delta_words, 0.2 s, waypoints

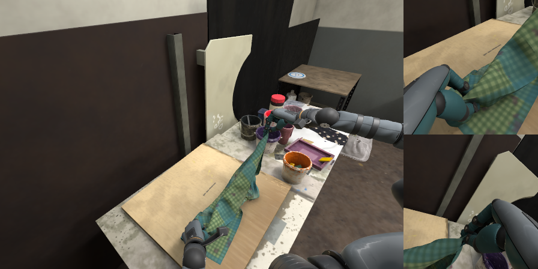R 253 455 659, -37 89 26, -45 -42 79, 0, tips 15 42 124, 24 47 125, 5 48 125, -10 43 56, -22 42 51. L -4 728 383, 37 88 30, 50 8 -86, 0, tips 15 -36 125, 23 -48 125, 8 -49 127, -10 -43 56, -22 -42 51. Camera 803, -2 58 81, 100 3 0

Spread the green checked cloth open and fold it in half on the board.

R right 0t502518493i497492496m500492496r500500500l501499501 L right 0 open 1t501479492i497509496m497510494r500501500l500500501
